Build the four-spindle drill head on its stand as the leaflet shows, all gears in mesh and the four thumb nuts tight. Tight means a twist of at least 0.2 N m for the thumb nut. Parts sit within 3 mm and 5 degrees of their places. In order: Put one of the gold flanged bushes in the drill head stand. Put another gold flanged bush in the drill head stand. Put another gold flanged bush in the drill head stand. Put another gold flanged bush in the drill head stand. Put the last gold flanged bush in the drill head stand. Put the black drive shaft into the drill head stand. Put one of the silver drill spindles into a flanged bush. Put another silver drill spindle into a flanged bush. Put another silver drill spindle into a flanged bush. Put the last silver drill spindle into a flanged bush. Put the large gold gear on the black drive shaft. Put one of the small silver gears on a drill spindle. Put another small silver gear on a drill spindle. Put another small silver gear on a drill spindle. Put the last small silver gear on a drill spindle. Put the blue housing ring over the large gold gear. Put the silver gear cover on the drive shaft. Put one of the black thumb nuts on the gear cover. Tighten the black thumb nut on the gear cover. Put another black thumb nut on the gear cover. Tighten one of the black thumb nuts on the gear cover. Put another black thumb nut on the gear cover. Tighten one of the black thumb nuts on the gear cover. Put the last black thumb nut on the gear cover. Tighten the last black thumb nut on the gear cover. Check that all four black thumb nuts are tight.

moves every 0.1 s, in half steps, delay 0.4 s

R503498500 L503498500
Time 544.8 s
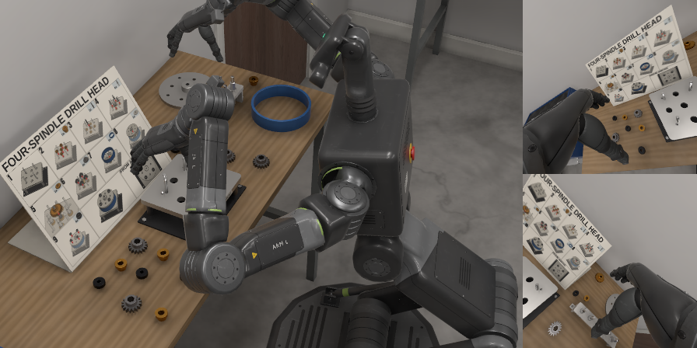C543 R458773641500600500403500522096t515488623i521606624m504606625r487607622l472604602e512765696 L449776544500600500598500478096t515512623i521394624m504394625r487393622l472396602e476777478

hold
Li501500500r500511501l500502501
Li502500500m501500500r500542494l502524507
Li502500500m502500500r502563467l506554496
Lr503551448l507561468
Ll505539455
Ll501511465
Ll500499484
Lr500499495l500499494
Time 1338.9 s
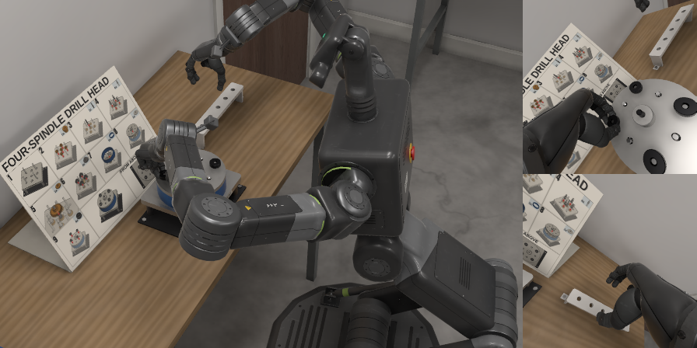C543 R462804655500600499411500546059t515510624i524584625m506584625r490540566l479539560e530767708 L440818583500600500561500421010t520466623i522438625m504445623r490457556l478458551e475761488

L503496503500512500500t492468484i493521491e498500501
L504496505500510500500
L504496505500508500500
L503496503500508500500t491468484i495524490
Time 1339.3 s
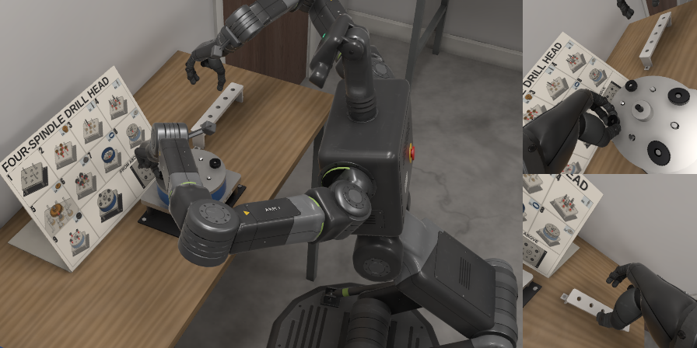C543 R462804655500600499411500546059t515510624i524584625m506584625r490540566l479539560e530767708 L440818583500600500549500413009t521466623i527439625m504445623r490457556l478458551e475763487

L503496503500508500500
L504496505500506500500t490469484
Lt489469484i491521491
hold
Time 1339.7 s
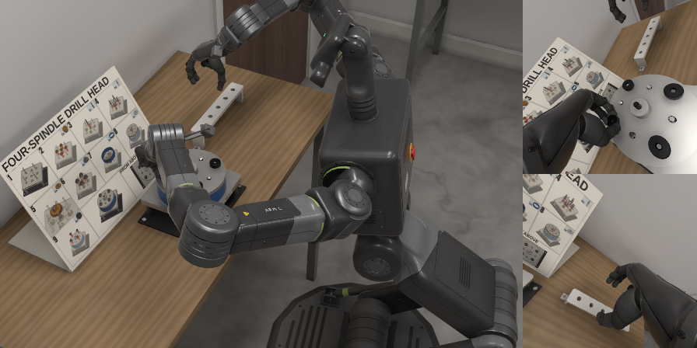C543 R462804655500600499411500546059t515510624i524584625m506584625r490540566l479539560e530767708 L440818583500600500543500410009t521465623i525437626m504445623r490457556l478458551e474764487

L503498500500500500500
hold
hold
Lt488469484i491522490m502509495
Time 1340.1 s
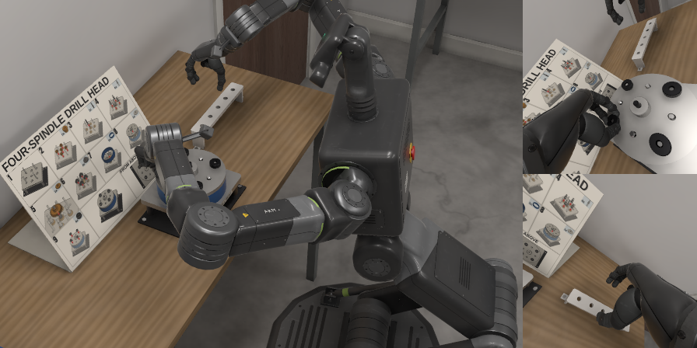C543 R462804655500600499411500546059t515510624i524584625m506584625r490540566l479539560e530767708 L440818583500600500540500408008t521465623i530440625m504445623r490457556l478458551e474764487

hold
hold
Lm500508496
hold
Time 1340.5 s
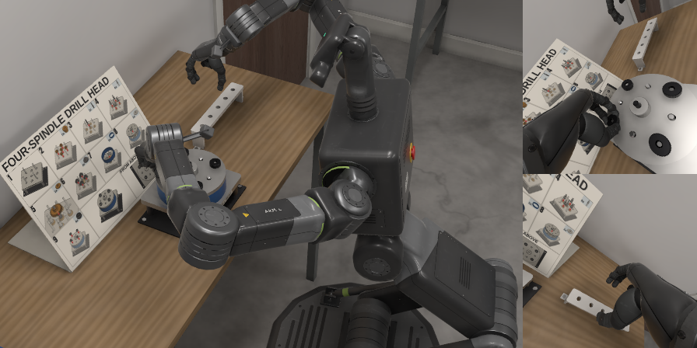C543 R462804655499600499411500546059t515510624i524584625m506584625r490540566l479539560e530767708 L440818583500600500541500409008t521465623i529439625m504445623r490457556l478458551e474765487

hold
Li489522490m501510495
Lt491477490i491517492m501508496
Lt497493498i499506498m501502499
L501498502t509501501i504501500m500499500
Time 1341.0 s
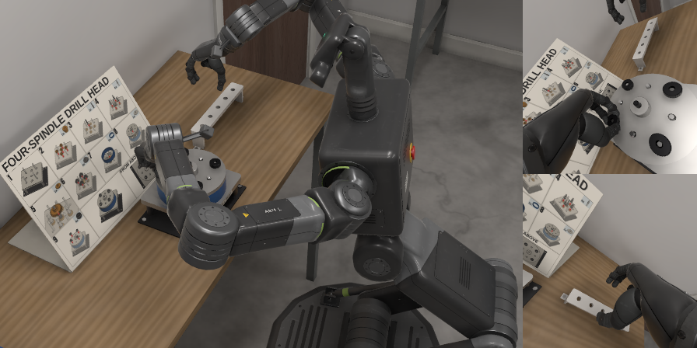C543 R462804655500600499411500546059t515510624i524584625m506584625r490540566l479539560e530767708 L440818583500600500541500409008t520465623i530440625m504444623r490457556l478458551e474765487

Lt509503501i502498500m499497500
Lt509503501i502498500m499496501
Lt507501499i501498499m499496500
Lt505504500i500494500m500492501r500501502l500501502
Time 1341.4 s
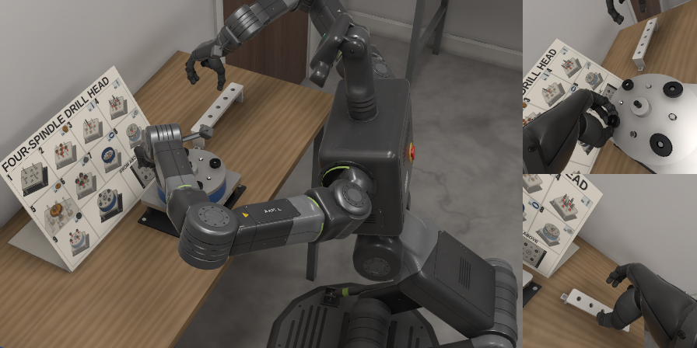C543 R462804655500600499411500546059t515510624i524584625m506584625r490540566l479539560e530767708 L439818583500600500541500409007t508464622i528439625m505445623r490457556l478458551e474765487

Lt502510500i498490500m501485501r500501505l500502505
Lt499511500i496492500m502486501r500501505l500502506
Lt497507501i496496500m502493501r500501505l501502505
Lt497501500i496499500r500501505l500501504
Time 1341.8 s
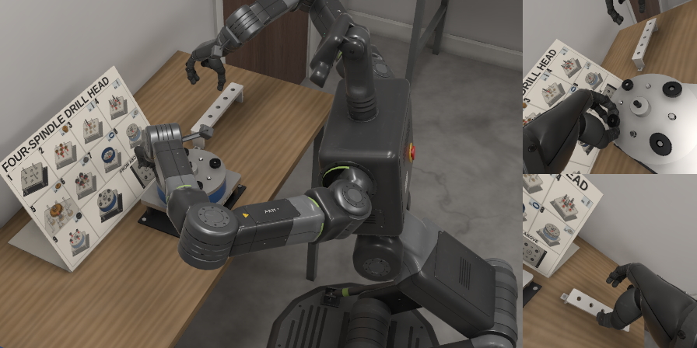C543 R462804655499600499411500546059t515510624i524584625m506584625r490540566l479539560e530767708 L440818583500600500540500408017t517470624i530436625m504440624r490457556l478458551e474765487

Li497500500r500501504
Lt499498500r500501503
hold
hold
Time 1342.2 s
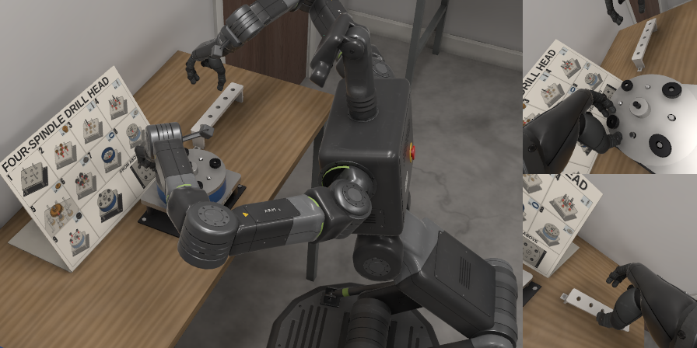C543 R462804655500600499411500546059t515510624i524584625m506584625r490540566l479539560e530767708 L440818583500600500540500408039t517481624i526427625m506427625r490458562l479461557e474765487

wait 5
L503490500
L503484500
L502474499
L502466493
L501460480
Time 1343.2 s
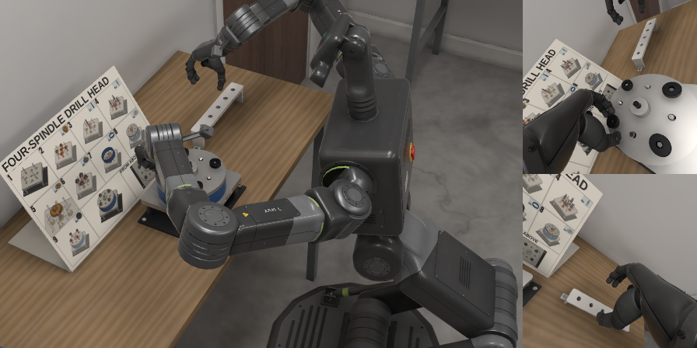C543 R462804655500600499411500546059t515510624i524584625m506584625r490540566l479539560e530767708 L440818583500600500540500408036t515479624i524427625m506427625r490460566l478461559e474765487

L501464467t500501500
L503472458
L506478452t500502500i500499500m500498500
R499498490500496500500 L511488451500502500500e527508464
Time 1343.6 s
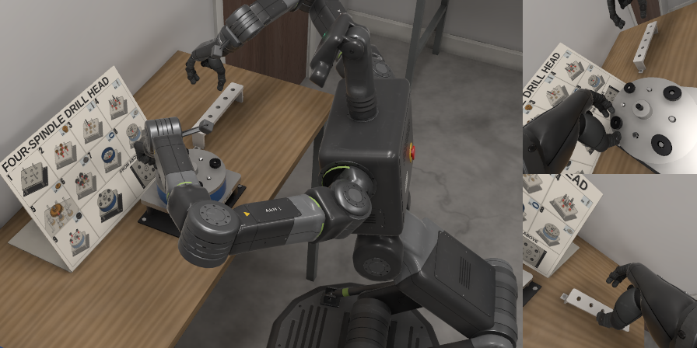C543 R462804655500600499411500546059t515510624i524584625m506584625r490540566l479539560e530767708 L440813583500600500540500408036t515478624i524427625m506427625r490460566l478461559e475763486

R496498480500492500500t500502500i500498500m500498500 L515496450500504500500t500503500i500497500m500497500e528510462
R492498467500486500500t501506500i500497500l500500499 L515500450500504500500
R489498451500482500500t500503500 L516498452500504500500t500503500i500497500m500498500
R486502438500476500500t500504500i500498500m500498500 L516500452499504498500
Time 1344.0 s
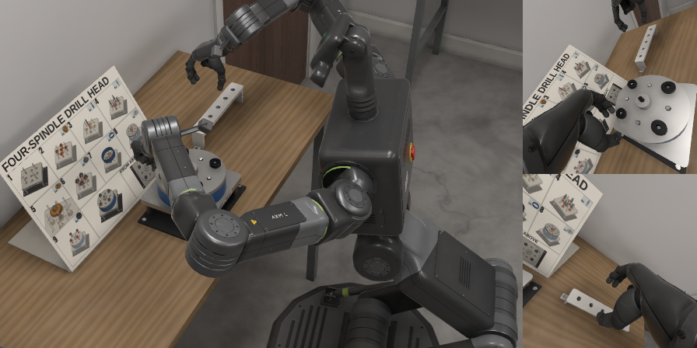C543 R462804655500600499411500546059t515510624i524584625m506584625r490540566l479539560e530767708 L440807575500600500540500408038t515479624i524427625m506427625r490460566l478461559e479764480

R484500429501470502500t501514499i499492500m500492499r500500498l500500498 L515498450499504498500t500503500i500498500m500497500
R483500425501468502500t500503500i500496500m500495500r499500500l500500501 L515496450500504500500i500498500
R484500424500470500500t500504500i500497500l500500501 L516496452498504501500t500502500i500498500
R484500424500470500500t501513498i500492499m500492499r500500499l500500499 L516498452498504501500t500502500i500498500m500498500
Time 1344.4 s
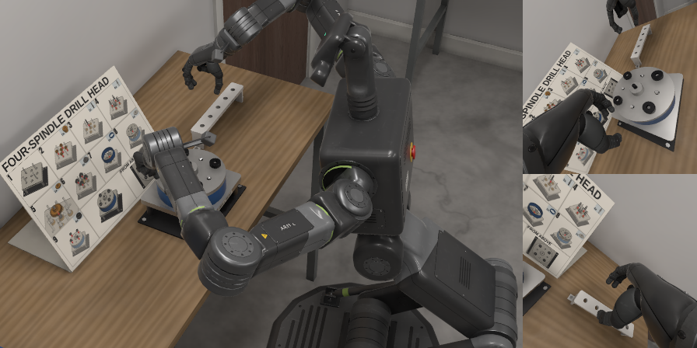C543 R460804648500600499407500538053t515514624i524581625m506582625r490540566l479539559e526766706 L443807565500600501538501407043t515482624i524424625m506424625r490460566l478461559e485767472

R484500424500470500500t500501500i500496500m500496500r500500501l500500501 L515500453500504500500t500503500i500497500m500498500
R486500425500470500500t500505499i500496500m500496499r501500500l500499500 L516500452500504500500m500498500
R486504425498468501500t499493501i500501501m500501501r500500501l500500501e463500463 L516500452500504500500t500502500i500498500m500498500
R487504427498466501500e466500463 L516498452499504498500t500502500i500498500m500498500
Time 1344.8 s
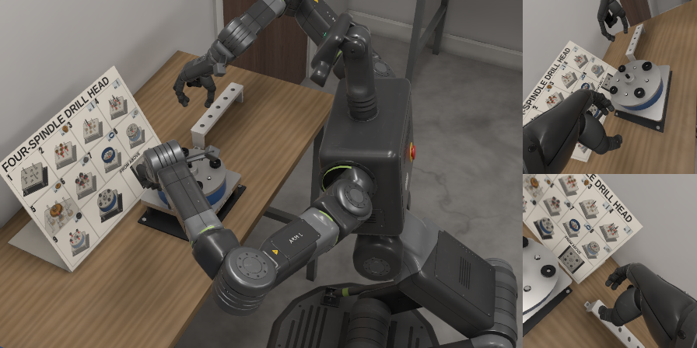C543 R456804633500600500401500517041t515520624i523576625m506577625r490540566l479539559e517765700 L446807554500600500535500406049t515485624i524422625m506421625r490460566l478461559e492772465

R487508430498466501500 L516498452499504498500t500502500i500498500m500498500
R490516443498474501500 L515498456t500502500i500498500m500498500
R494526463498482501500 L512500465500502500500t500502500i500498500m500498500
R497524481 L509498477
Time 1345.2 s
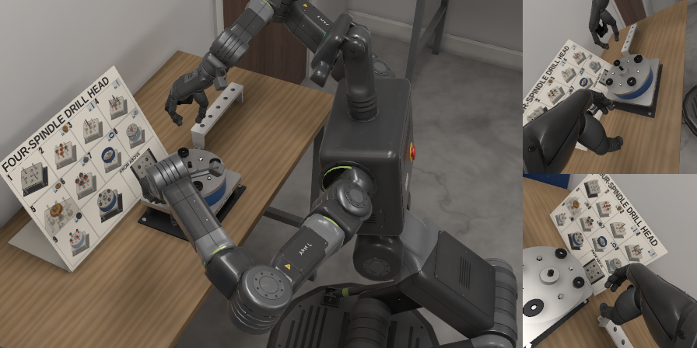C543 R453805617500600500400500495031t516526623i523571625m506572624r490540566l479539559e508765692 L448807544499600500533501405054t515488624i524419625m506419625r490460566l478461559e499777459

R499520493 L507498483498502501500
R500510497
R503502500500500500500
hold
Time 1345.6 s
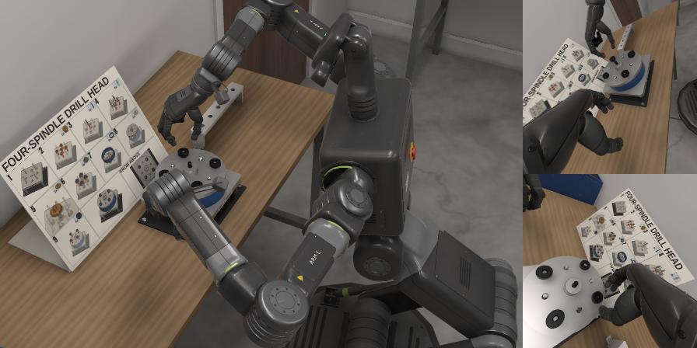C543 R450809604500600500403500475036t515521624i523572626m506573625r490540566l479539559e502767685 L451808534500600500531501405058t515490624i524417625m506417625r490460566l478461559e505781455

hold
hold
hold
hold
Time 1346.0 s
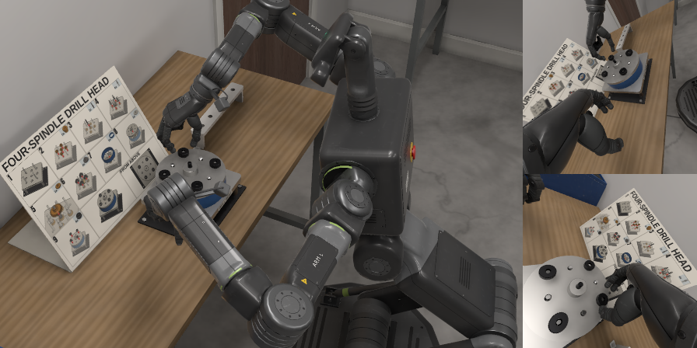C543 R450812603500600500403500474036t515521624i523572626m506573625r490540566l479539559e501768685 L452808532499600500530500405060t515490624i524416625m506416625r490460566l478461559e507782454

L504496505
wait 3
L503498500
hold
hold
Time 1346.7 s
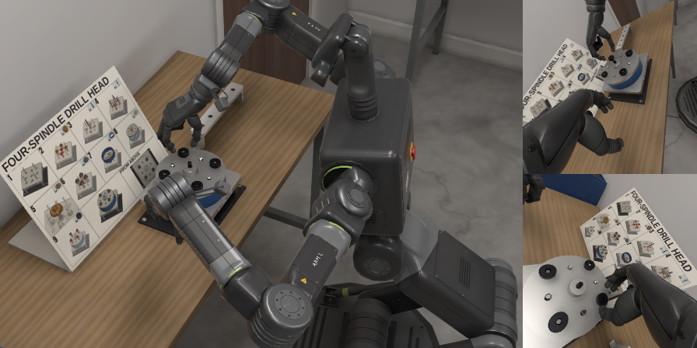C543 R450812603500600500403500474036t515521624i523572626m506573625r490540566l479539559e501768685 L452808532499600500530500405060t515490624i524416625m506416625r490460566l478461559e507782454

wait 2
R501502502
R501506504
R501510504
R501512504
R503512503
R503512503
R504510502
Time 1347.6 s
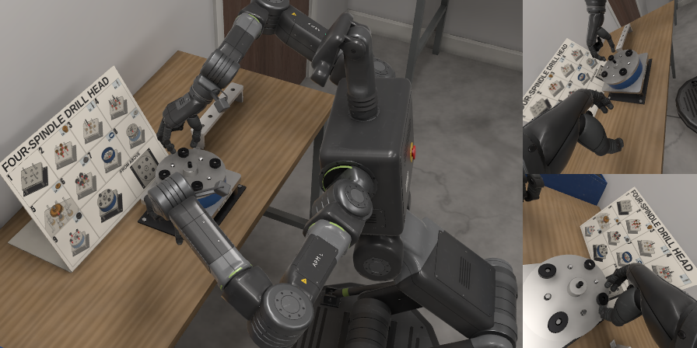C543 R450813603500600500403500474036t515521624i523572626m506573625r490540566l479539559e501769685 L452808532499600500530500405060t515490624i524416625m506416625r490460566l478461559e507782454

R503508500
R501504502
hold
hold
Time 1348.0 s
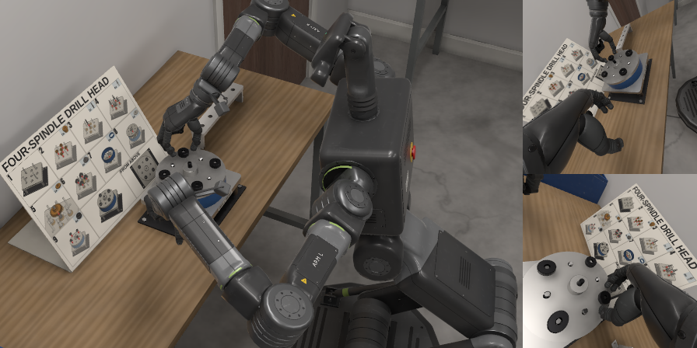C543 R450816604500600500403500474036t515521624i523572626m506573625r490540566l479539559e501770685 L452808532499600500530500405060t515490624i524416625m506416625r490460566l478461559e507782454

Rt500503500i500496500m500497500
Rt500505500i500494500m500495500
Ri500494500m500495500
Rt500504500i500494500m500495500
Rt500504500i500494500m500495500
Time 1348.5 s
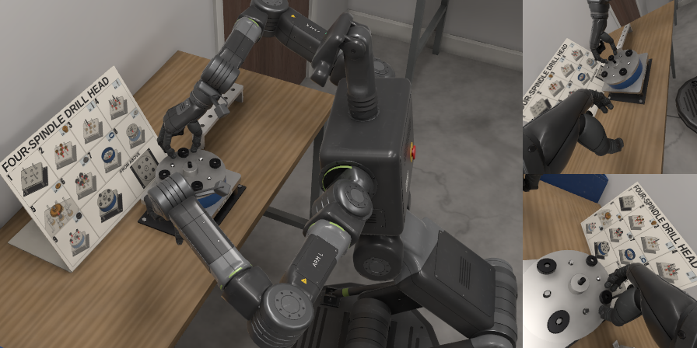C543 R450817604500600500403500474036t515521624i523572626m506573625r490540566l479539559e501771685 L452808532499600500530500405060t515490624i524416625m506416625r490460566l478461559e507782454

Ri500494500m500495500
Rt500499500i500499499m500495500
Rm500495500
Rt501507498i499493498m500497498
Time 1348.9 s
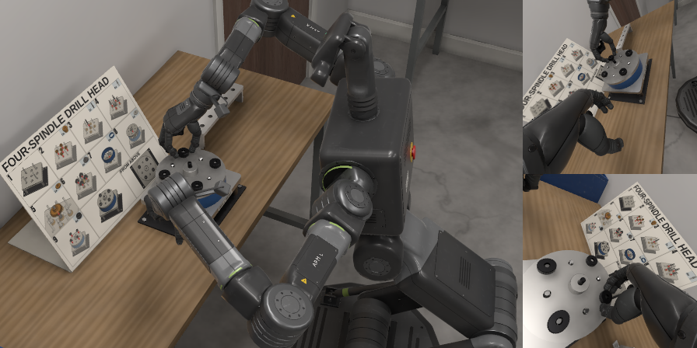C543 R450817604500600500403500474025t515526624i523565626m506567625r490540566l479539559e501771685 L452808532499600500530500405060t515490624i524416625m506416625r490460566l478461559e507782454

Rt502522494i498486497m500491496r500500498l500500498
Rt503529490i498482495m499487494r500500497
Rl501500497
Ri497483494m499487494r500500497
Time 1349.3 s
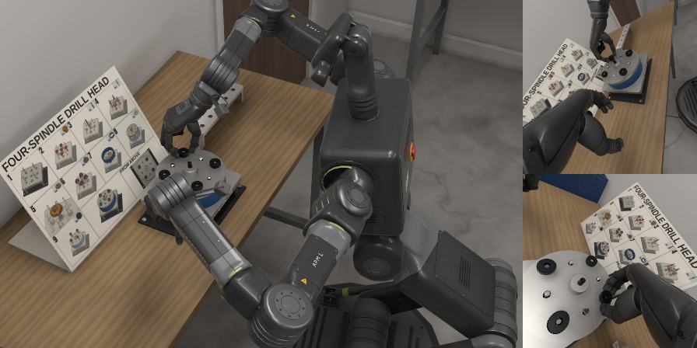C543 R449817604500600500403500474022t515526624i524564626m506562626r490540566l479539559e501771685 L452808532499600500530500405060t515490624i524416625m506416625r490460566l478461559e507782454

Rt503527490r500500497l501501498
Rm500488494l500500498
Rr500500497l500500498
R503498503500508500500
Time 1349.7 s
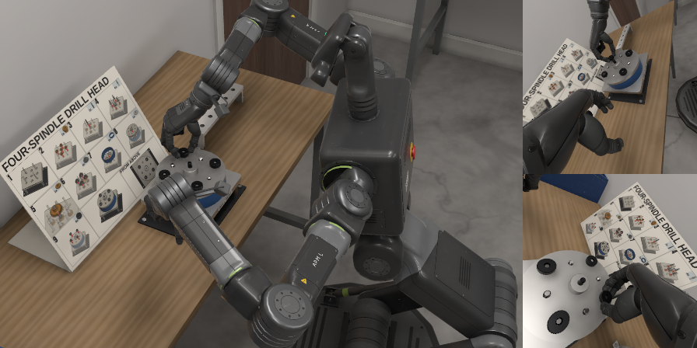C543 R450817604500600500403500474017t515529624i525561626m505561625r490540563l479539557e501771685 L452808532499600500530500405060t515490624i524416625m506416625r490460566l478461559e507782454

R501498502500516500500r500501497l500501498
R503496500500518500500
R503496503500518500500
R503496503501520502500t506527490r500501498l500501498
R504496502501520502500t506529489i496482493m500487494
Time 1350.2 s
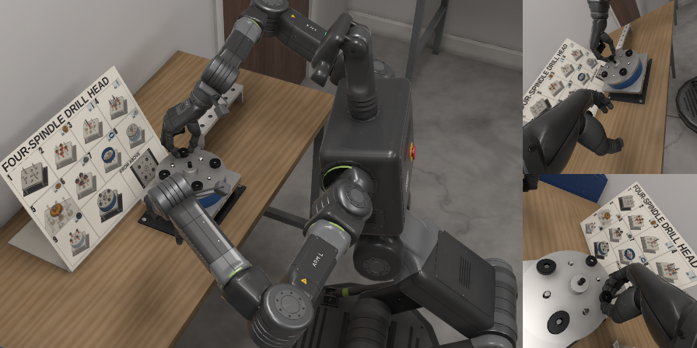C543 R450817604500600500403500476017t515529624i525561626m505561625r490540559l479540554e500771685 L452808532499600500530500405060t515490624i524416625m506416625r490460566l478461559e507782454

R504496502500520500500t508532487i495481492m500485493r500501499
R503496503500520500500t509536485i495479491m500483492r499502499
R501498502500520500500t510537483i494478490m499482491
R503496500500520500500m499483491
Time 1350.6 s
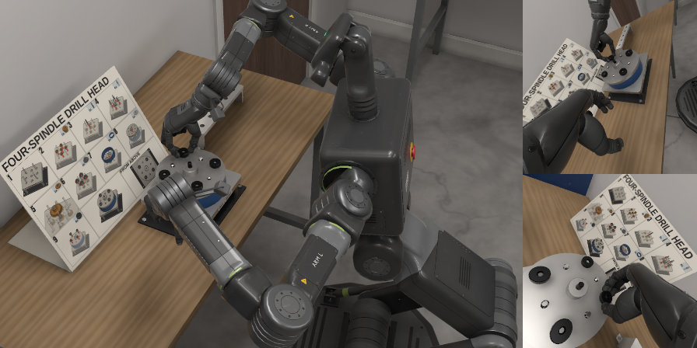C543 R450817604500600500401500489017t512529624i525561626m505561625r490541557l479541552e499769683 L452808532499600500530500405060t515490624i524416625m506416625r490460566l478461559e507782454

R503496500500520500500t512537483i495477490
R504498502500520500500
R504496499500518500500
R503496495500518500500
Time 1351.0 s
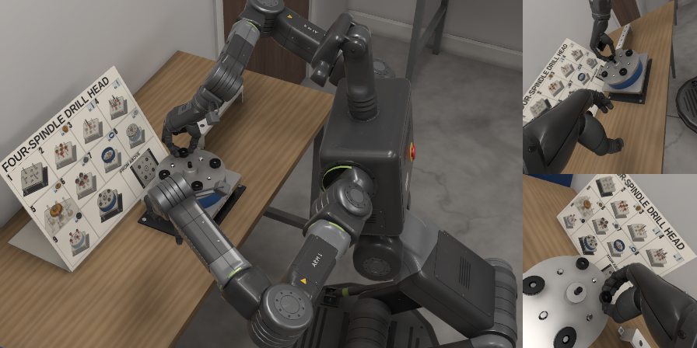C543 R450817604500600500400500503016t511529624i525561626m506561625r490543556l478541551e498768680 L452808532499600500530500405060t515490624i524416625m506416625r490460566l478461559e507782454

R502496496500518500500t512537483i488479490
R503496497500520500500
R503496497500520500500t515537482i490477489e494486481
R504496499500518500500t516537482i496476489m497484492
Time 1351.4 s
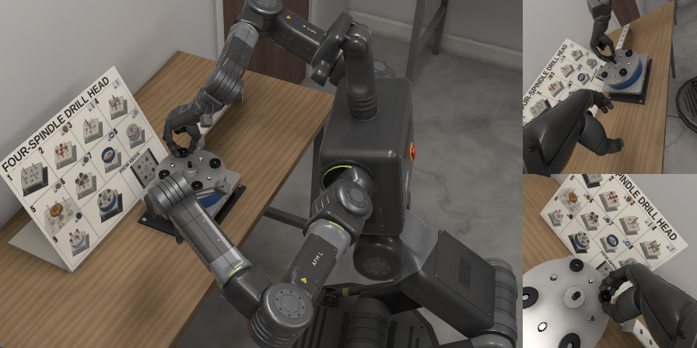C543 R450817604500600500402500518014t512530624i532558625m508560625r490543556l478541551e496767677 L452808533499600500530500405060t515490624i524416625m506416625r490460566l478461559e507782454

R504496499500518500500
R503496500500520500500
R502496496497514500500t516537482m501490496
R500496494497510500500m502495498
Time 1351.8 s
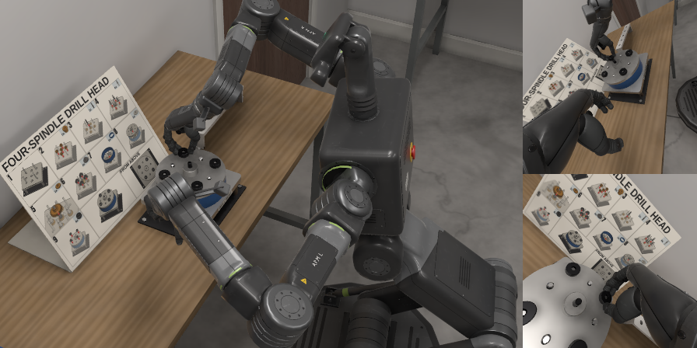C543 R449817604500600500405500531016t510530624i522562626m508560625r490543556l478541551e495765673 L452808532499600500530500405060t515490624i524416625m506416625r490460566l478461559e507782454

R500496494498508501500
R498496491498506501500
R496496490498506501500t512535483
R496496490498506501500
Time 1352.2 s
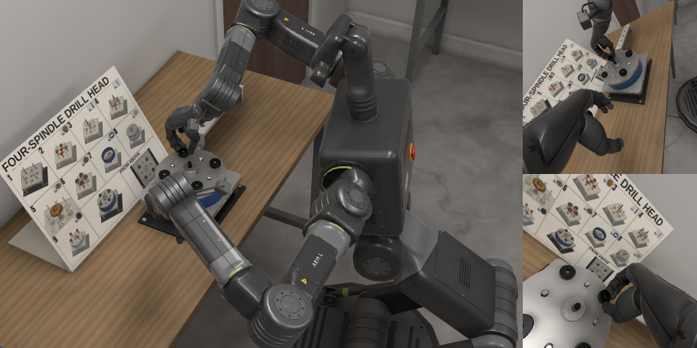C543 R450817605500600501409500542013t512530624i517563626m504554622r490543556l478541551e494764670 L452807532499600500530500405060t515490624i524416625m506416625r490460566l478461559e507783454

R496496490498510501500
R496496490498514501500
R496496490497512500500
hold
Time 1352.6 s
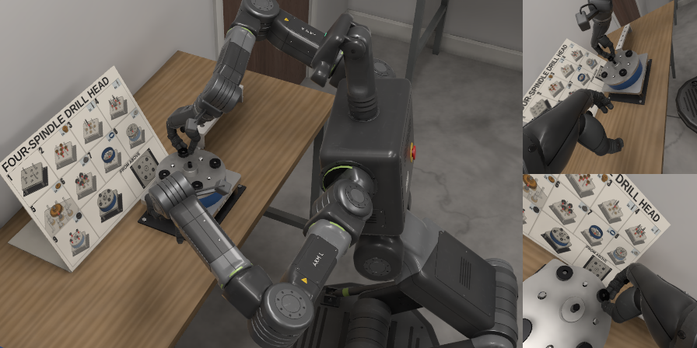C543 R450817605500600501412500547011t514532623i517562626m506554622r490543556l478541551e494764669 L452807533499600500530500405060t515490624i524416625m506416625r490460566l478461559e506783454

R495496491498500501500t512534483i502474488
hold
Rt507534484i501477491m499492495
hold
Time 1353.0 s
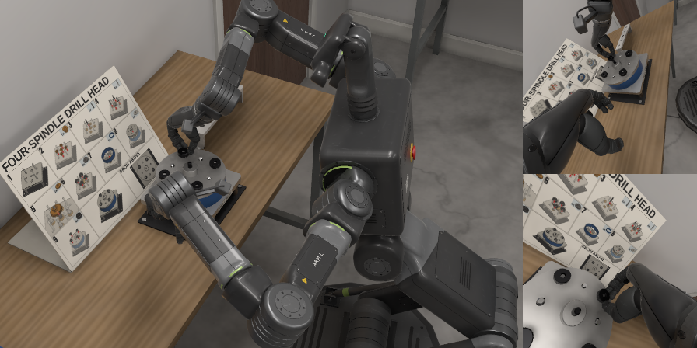C543 R451817605500600501416500554011t513532623i517562626m506553622r490543556l478541551e493763667 L452807533499600500530500405060t515490624i524416625m506416625r490460566l478461559e507783454

Rt511530486i492477491m499491496
Rt512524489
Rt513523489
Rt513523488i489481492m504485493
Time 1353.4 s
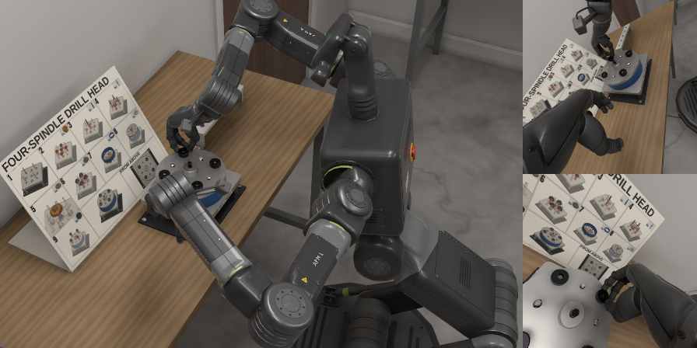C543 R450817606500600501417499555001t508539620i528560625m506550621r490543556l478541551e493763667 L452807533499600500530500405060t515490624i524416625m506416625r490460566l478461559e506783454

R503498500500500500500
Rt513523488m503484492
Rt513524488i489480492m499483492
hold
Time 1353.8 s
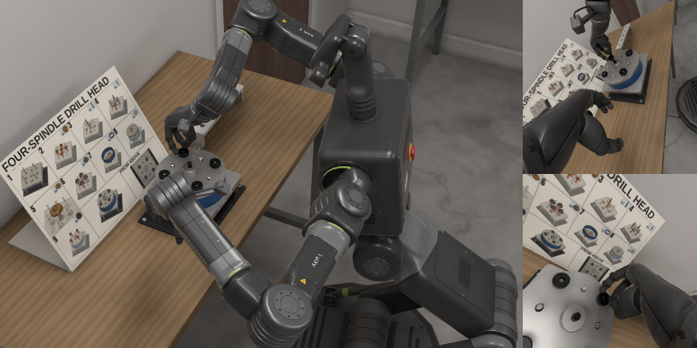C543 R449816605500600501417499555000t505547618i530555625m501554623r490543556l478541551e493763667 L452808532499600500530500405060t515490624i524416625m506416625r490460566l478461559e507783454

Rt513525487i490478491m498482491
Rt513526487i494475489
hold
Rt511526486m498481490
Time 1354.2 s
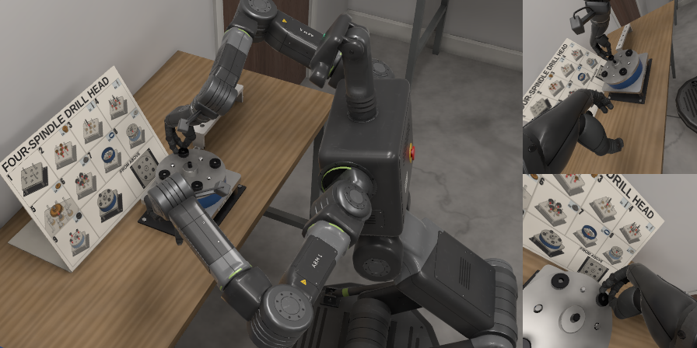C543 R449816605500600501417499556000t506546619i529555626m507554624r490543556l478541551e493763667 L452808532499600500530500405060t515490624i524416625m506416625r490460566l478461559e507783454

Ri494479490
Rt510516492i495486493m499488493r500499502l500500501
Rt508494502i498502499m500503498r500498506l501499503
Rt505477505i500515500m500514500l501498507
